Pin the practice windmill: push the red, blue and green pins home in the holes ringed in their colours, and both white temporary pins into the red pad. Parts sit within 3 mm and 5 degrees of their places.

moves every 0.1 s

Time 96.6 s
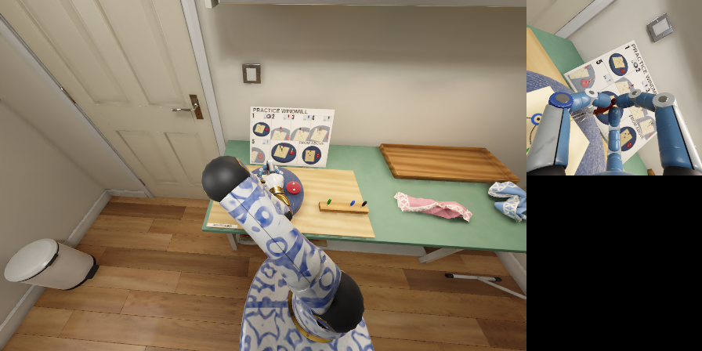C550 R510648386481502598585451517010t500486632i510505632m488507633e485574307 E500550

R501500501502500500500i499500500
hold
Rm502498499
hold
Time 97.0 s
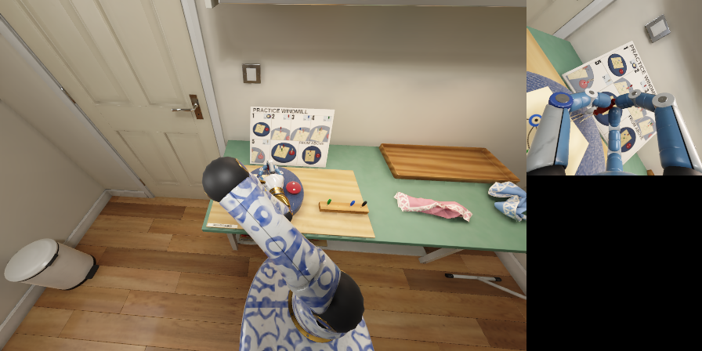C550 R510648386481500598585451517010t500486633i509505632m488507633e485576307 E500550

hold
Rm501499499
R500500500i501500500
R500501500
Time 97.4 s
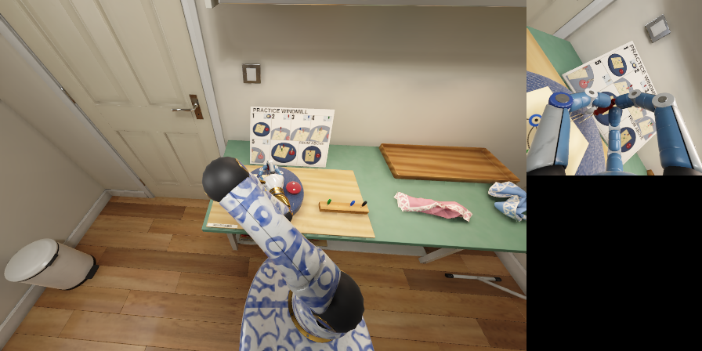C550 R510648386481500598585451517010t500486633i509505632m488507633e485576307 E500550

R500502500
R500502501
R499503501m501498499
R499504500
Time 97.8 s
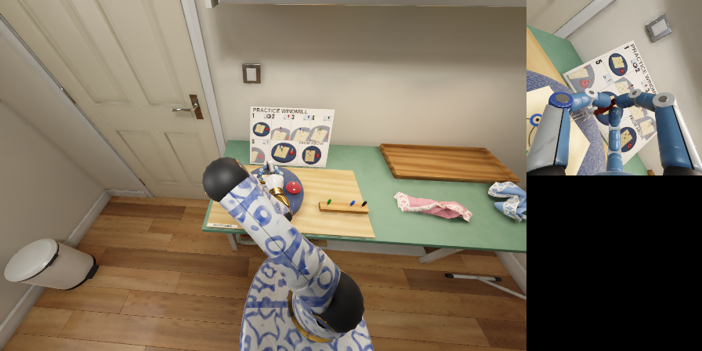C550 R510649386481500598585451517010t500486633i510505632m488508633e484577308 E500550

R499504500i499500500
R498505501
R498505502i499500499
R499504502
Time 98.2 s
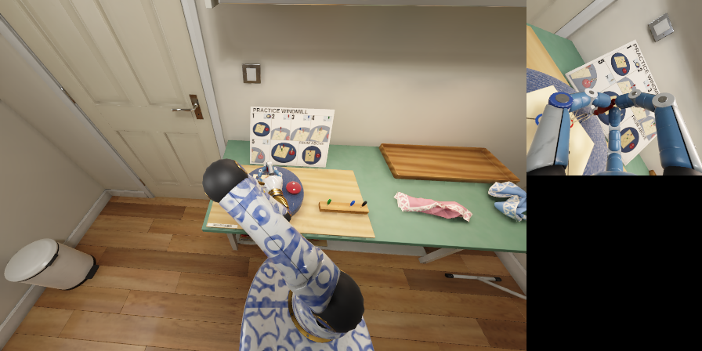C550 R509651386481500598585451516010t500486633i509505632m488508633e484579309 E500550

R499504501t500501500
R499505501
R498506501
R498505501t500501499
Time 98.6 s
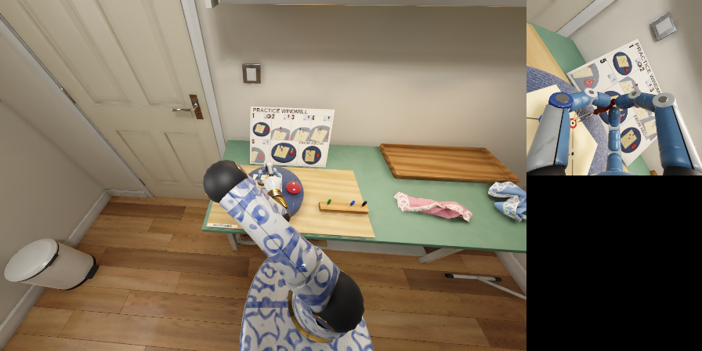C550 R509653387481500598585451517010t500485633i509505632m488507633e483581310 E500550

R499504501
R500504501
R500503501
R500503500
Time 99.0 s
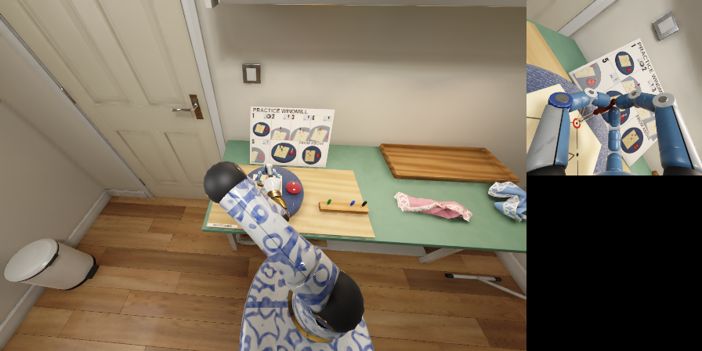C550 R508655387481500598585451517010t500485633i509505632m488507633e483583311 E500550

R500502500
R500501500
hold
Rt500502499
hold
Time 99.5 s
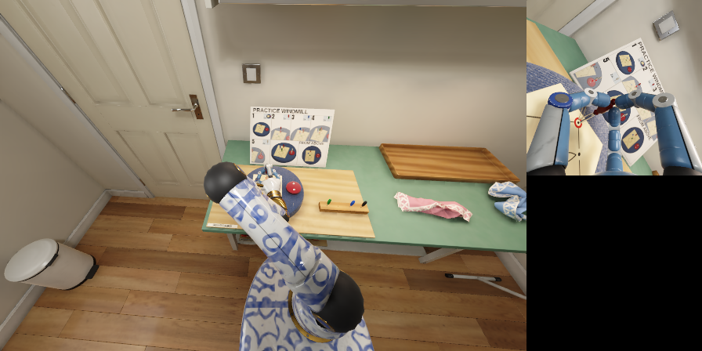C550 R508656387481500598585451517010t500485633i509505632m488507633e483583311 E500550

R500500500
hold
hold
R499501501
hold
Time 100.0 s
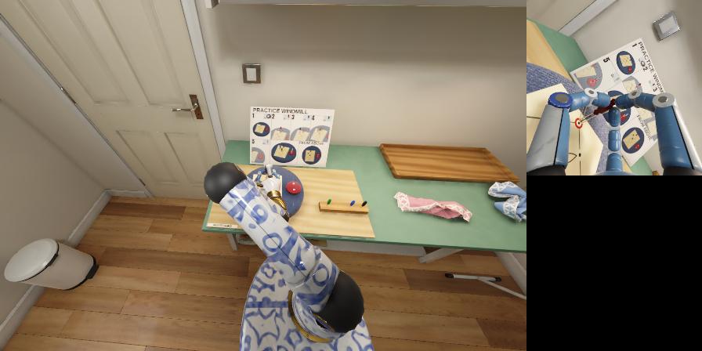C550 R508656388481500598585451517010t500485633i509505632m488508633e483583311 E500550

R500501501
R501501501
R501502502
R501502502
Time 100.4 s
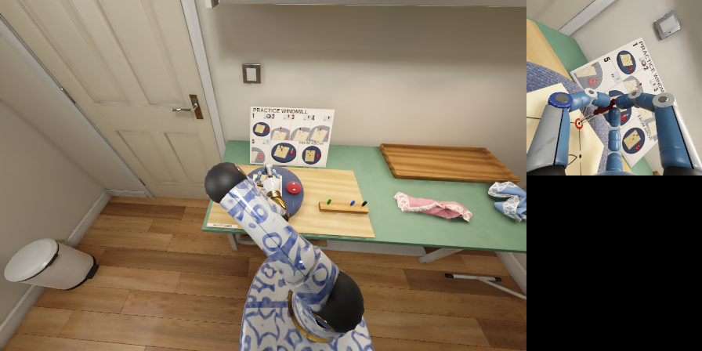C550 R508657388481500598585451517010t500485633i509505632m488508633e483584312 E500550

R501502502
R502502502
hold
R501501502e497504499
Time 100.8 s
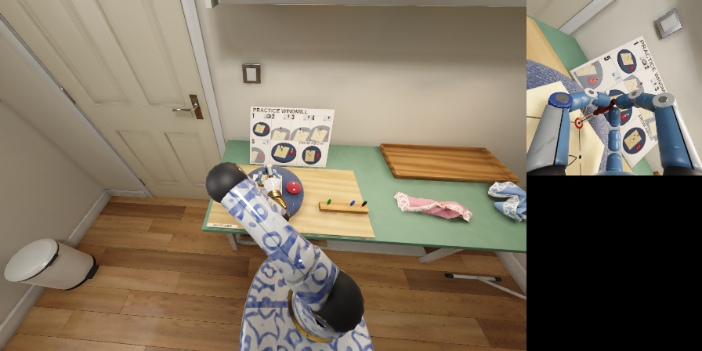C550 R509657389481500598585451517010t500485633i509505632m488508633e483585312 E500550

R501501502e497504499
Re499502500
hold
hold
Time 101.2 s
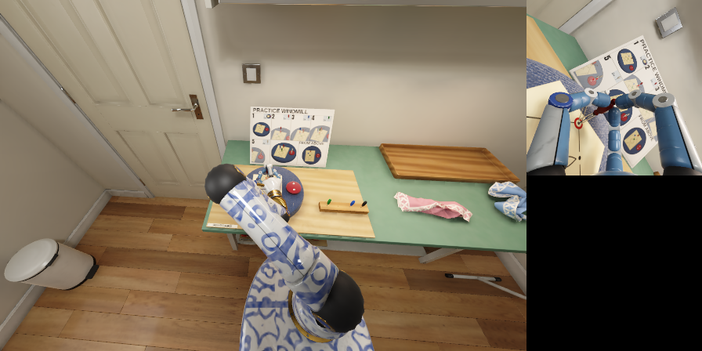C550 R509658390481500598585451517010t500485633i509505632m487508633e482586312 E500550

R500500500
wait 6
R500501500
hold
hold
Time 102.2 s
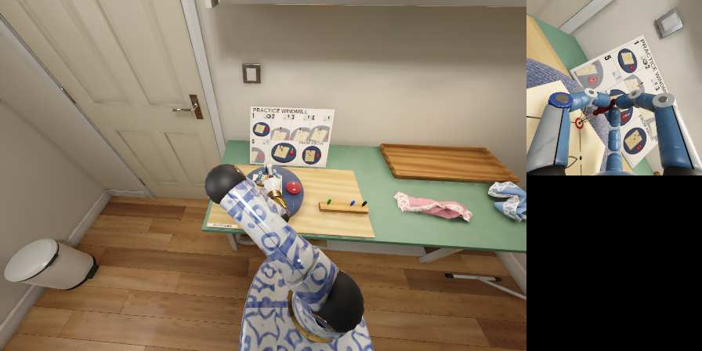C550 R509658390481500598585451517010t500485633i509505632m488508633e482587312 E500550

R501501499
hold
hold
hold
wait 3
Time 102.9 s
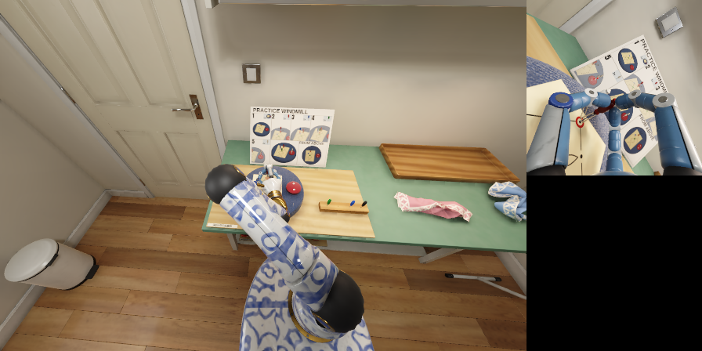C550 R509658389481500598585451517010t500486633i509505631m488508633e482587313 E500550

hold
Rt500501499
hold
hold
hold
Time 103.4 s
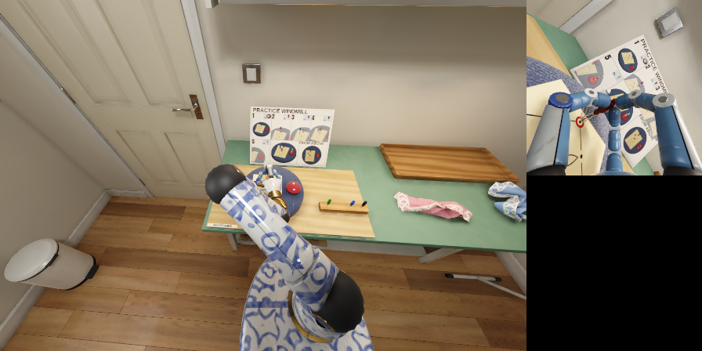C550 R509658389481500598585451517010t500486633i509505631m488508633e482587313 E500550

hold
Rm502497498
hold
hold
hold
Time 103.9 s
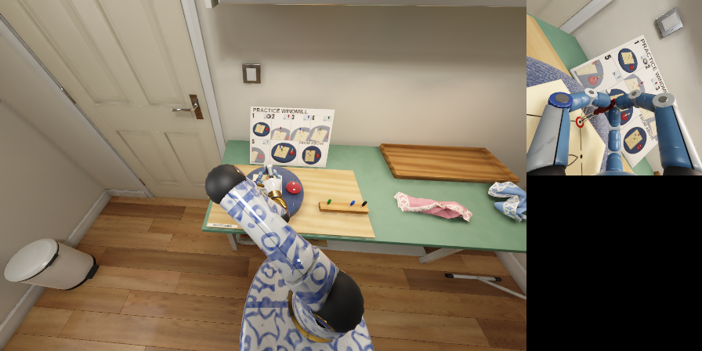C550 R509658389481500598585451517010t500485633i509505631m488507633e482587313 E500550

R500501499t500502499
hold
hold
R500500499
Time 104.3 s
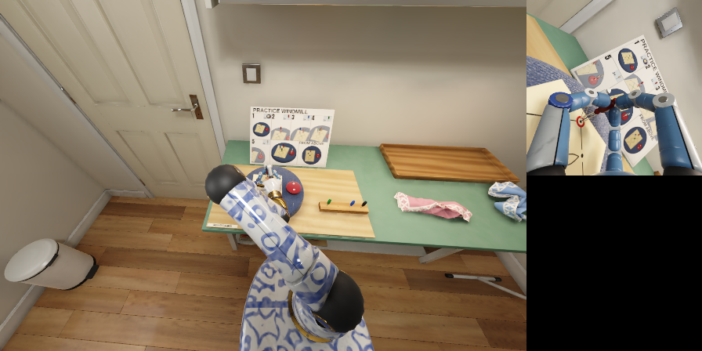C550 R509659389481500598585451517010t500486633i509505631m488508633e482587313 E500550

hold
R500500499
hold
R501501499
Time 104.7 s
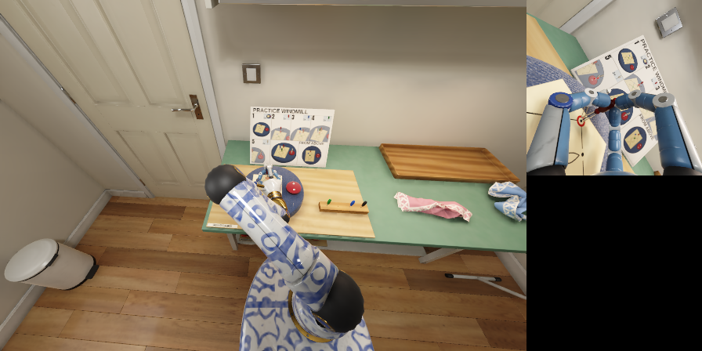C550 R509659389481500598585451517010t500485633i509505631m488508633e482587312 E500550

R501501498
hold
R500500498
Rm501497499
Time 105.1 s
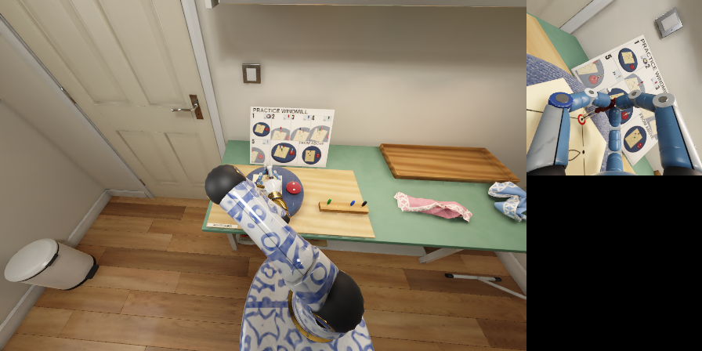C550 R510659388481500598585451517010t500485633i509505631m488508633e482587312 E500550

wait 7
Ri501500501
hold
hold
hold
hold
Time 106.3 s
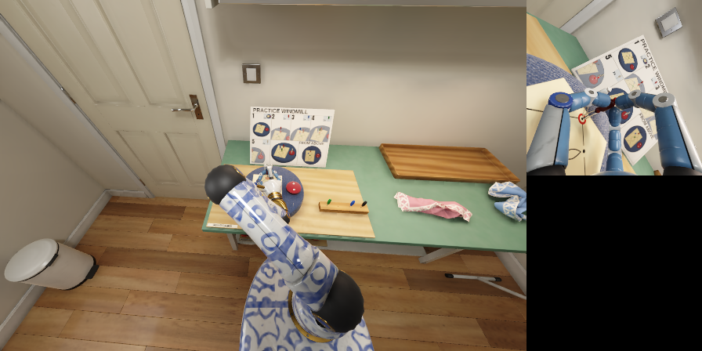C550 R510659388481500598585451517010t500485633i509505631m488508633e482587312 E500550

R500499500
R500498500t500501499
R501497500
R501497500
